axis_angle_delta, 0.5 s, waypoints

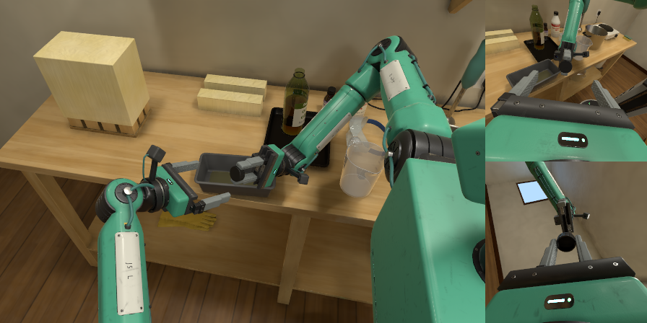R 431 -312 248, 59 70 41, -26 -31 91, 36. L 488 -242 288, -59 -70 -41, -76 64 0, 110. Camera 313 222 893, 14 -66 -74, -98 -20 -1

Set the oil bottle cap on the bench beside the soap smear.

right position: 0.0 0.0 0.0; gripper: 3.2
left position: 0.9 0.9 0.5
